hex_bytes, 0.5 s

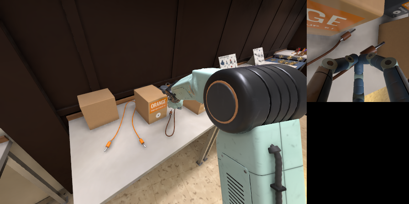R 149 441 619, 18 78 61, 94 -32 13, 2, tips 0 -7 146, 8 5 143, -9 7 147. Base. Camera 564, 0 55 83, 100 0 0

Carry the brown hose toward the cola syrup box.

4FD8B49787897BE8A8FFF8008127FA7E47EF7FA8277E97EE800800800
